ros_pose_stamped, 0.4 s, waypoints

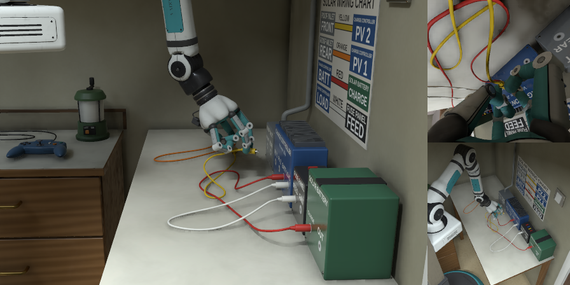R 588 -29 92, 43 -38 -82, 61 -55 57, 26, tips 0 28 100, 26 -8 108, 13 13 147, -11 12 145, -25 -8 109. Base. Camera -28 -1052 456, 45 85 -28, 89 -46 0
pose: {position: {x: 0.5885, y: -0.0290, z: 0.0921}, orientation: {x: 0.871, y: 0.389, z: 0.122, w: 0.275}}
gripper: {position: 0.0257}
thumb: {thumb_x: 0.0000, thumb_y: 0.0279, thumb_z: 0.1004}
index: {index_x: 0.0256, index_y: -0.0081, index_z: 0.1080}
middle: {middle_x: 0.0127, middle_y: 0.0134, middle_z: 0.1467}
ring: {ring_x: -0.0110, ring_y: 0.0118, ring_z: 0.1452}
little: {little_x: -0.0254, little_y: -0.0085, little_z: 0.1087}
base: {forward: 0.0000, left: 0.0000, turn_left: 0.000}

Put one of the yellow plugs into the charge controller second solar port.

pose: {position: {x: 0.6088, y: -0.0467, z: 0.0857}, orientation: {x: 0.809, y: 0.504, z: 0.160, w: 0.255}}
gripper: {position: 0.0120}
thumb: {thumb_x: 0.0000, thumb_y: 0.0280, thumb_z: 0.1003}
index: {index_x: 0.0257, index_y: -0.0081, index_z: 0.1079}
middle: {middle_x: 0.0011, middle_y: 0.0114, middle_z: 0.1425}
ring: {ring_x: 0.0017, ring_y: 0.0087, ring_z: 0.1396}
little: {little_x: -0.0247, little_y: -0.0082, little_z: 0.1087}
base: {forward: 0.0005, left: -0.0002, turn_left: 0.000}
